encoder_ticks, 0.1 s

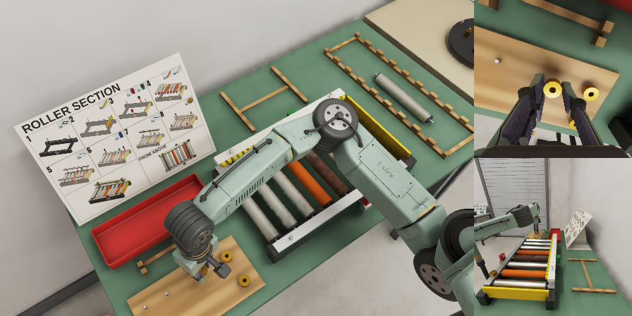R joints -2 106 -87 99 106 -90 83, 534 407 903, 1 0 -100, 31 -95 0, 26. Torso joints 617. Base. Camera 236 486 1815, 46 -29 -84, -55 -84 -2
2024,3257,1055,3170,3256,1020,2996,26,617,0,0,2048

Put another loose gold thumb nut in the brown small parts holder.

2028,3255,1038,3176,3255,1042,3021,16,617,0,0,2048
